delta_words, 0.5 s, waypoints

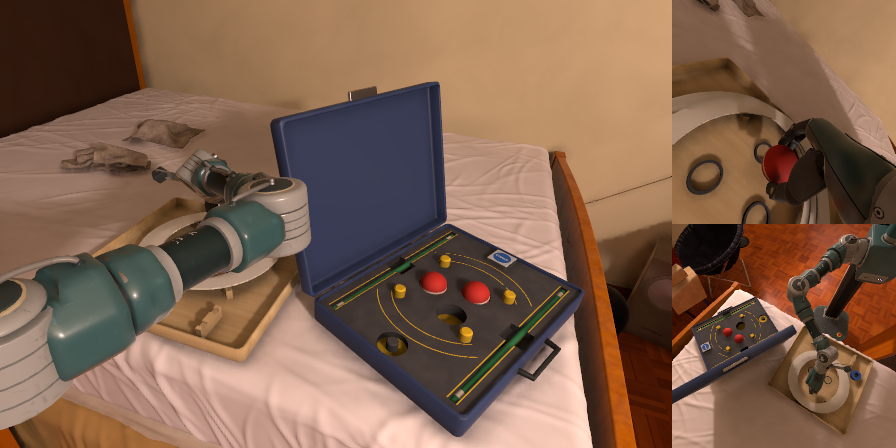R -251 578 897, 0 100 1, 16 -1 99, 53, tips 15 11 124, 24 79 126, 6 79 125, -10 40 60, -21 40 54. Base. Camera 648, 2 53 85, 100 -4 0

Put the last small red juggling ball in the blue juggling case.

R right 35 up 37 near 122 tipaway 1 close 15t501507499i500496500m500496499r499502497l500501498 B500500500
